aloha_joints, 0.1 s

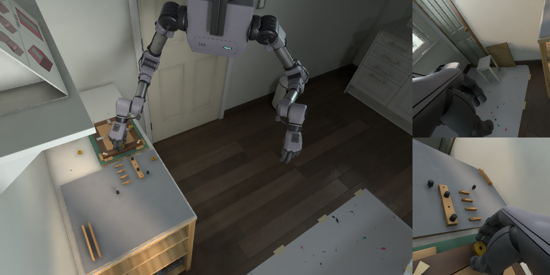R joints -19 25 98 14 -40 17, 381 -424 57, 3 0 -100, 99 -13 3, 29, tips 14 25 125, 22 69 126, 5 69 125, -11 40 65, -27 38 58. L joints -20 42 122 25 -59 24, 402 401 202, 1 -1 -100, -100 1 -1, 34, tips 15 -23 124, 23 -71 125, 5 -71 125, -11 -40 66, -27 -38 60. Torso joints 709. Base. Camera 1228 66 1142, -68 -4 -73, -14 99 8
[-0.356, 0.736, 2.131, 0.438, -1.036, 0.421, 0.35, 0.015, -0.023, 0.124, 0.023, -0.071, 0.125, 0.005, -0.071, 0.125, -0.011, -0.040, 0.066, -0.027, -0.038, 0.060, -0.336, 0.440, 1.712, 0.244, -0.699, 0.288, 0.31, 0.014, 0.025, 0.125, 0.022, 0.069, 0.126, 0.005, 0.069, 0.125, -0.011, 0.040, 0.065, -0.027, 0.038, 0.058, 0.709, 0.000, 0.000, 0.000]

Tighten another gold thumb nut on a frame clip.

[-0.357, 0.736, 2.131, 0.438, -1.036, 0.421, 0.35, 0.015, -0.023, 0.124, 0.023, -0.071, 0.125, 0.005, -0.071, 0.124, -0.011, -0.040, 0.066, -0.027, -0.038, 0.059, -0.338, 0.439, 1.715, 0.241, -0.700, 0.290, 0.30, 0.014, 0.025, 0.124, 0.022, 0.069, 0.126, 0.005, 0.068, 0.125, -0.011, 0.040, 0.066, -0.027, 0.038, 0.059, 0.709, 0.000, 0.000, 0.000]
